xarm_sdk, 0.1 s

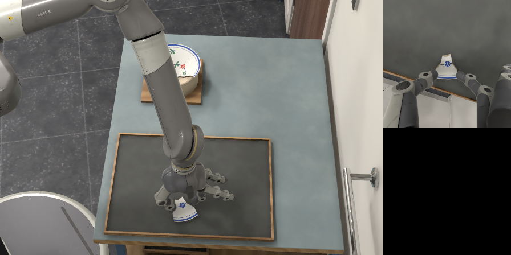R 414 -416 854, -1 0 -100, 96 -29 -1, 42, tips 0 -34 176, 30 123 159, 0 32 178, -30 125 157. Base. Camera -72 -1169 2359, 34 50 -79, 83 -56 0
arm.set_servo_cartesian([413.7, -415.7, 854.3, -179.6, 0.3, 73.3])
arm.set_gripper_position(235)
arm.move_thumb(0.0, -33.9, 175.9)
arm.move_index(30.3, 122.9, 158.6)
arm.move_middle(0.0, 31.5, 178.2)
arm.move_ring(-30.3, 124.9, 156.7)
base.move(0.0, 0.0, 0.0)

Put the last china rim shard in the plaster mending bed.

arm.set_servo_cartesian([413.5, -415.6, 848.4, -179.6, 0.4, 73.4])
arm.move_thumb(0.0, -33.5, 176.1)
arm.move_index(30.3, 125.4, 156.2)
arm.move_middle(0.0, 31.9, 178.5)
arm.move_ring(-30.3, 124.8, 156.8)
base.move(0.1, 0.0, 0.0)
